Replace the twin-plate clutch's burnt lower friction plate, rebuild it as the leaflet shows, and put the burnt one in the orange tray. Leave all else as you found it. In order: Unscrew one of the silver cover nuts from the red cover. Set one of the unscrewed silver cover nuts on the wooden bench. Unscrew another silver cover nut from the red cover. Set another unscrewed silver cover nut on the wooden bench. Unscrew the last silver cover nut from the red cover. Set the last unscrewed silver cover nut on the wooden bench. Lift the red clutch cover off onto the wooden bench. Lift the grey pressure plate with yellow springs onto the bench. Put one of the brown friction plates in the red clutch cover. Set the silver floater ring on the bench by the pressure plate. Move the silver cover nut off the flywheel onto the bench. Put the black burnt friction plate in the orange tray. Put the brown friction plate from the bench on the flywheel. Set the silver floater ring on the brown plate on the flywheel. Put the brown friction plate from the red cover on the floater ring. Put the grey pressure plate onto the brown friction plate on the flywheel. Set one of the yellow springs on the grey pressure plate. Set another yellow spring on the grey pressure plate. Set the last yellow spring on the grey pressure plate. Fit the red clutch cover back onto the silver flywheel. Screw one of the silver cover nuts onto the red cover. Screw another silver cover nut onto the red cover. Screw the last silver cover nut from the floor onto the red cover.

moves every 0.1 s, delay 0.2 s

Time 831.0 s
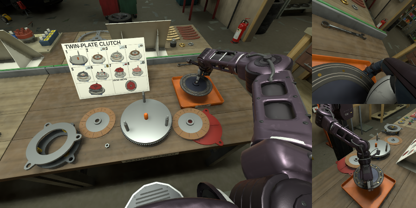C551 R563623395495600495557507582075t514496605i520584606m505585605r492536547l482535543e567553315 E487552

R504514502t500524501i498486502m500486500
R502514501500500500500
R501513500
R500512500
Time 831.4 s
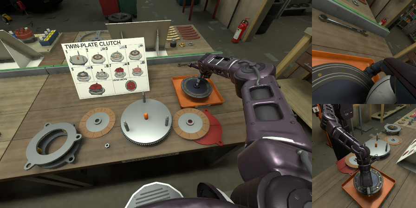C551 R565630397495600495557507582075t514496605i519584606m505585605r492536547l482535543e563559316 E487552

R499510499
R498508499
R498506498
R499504498
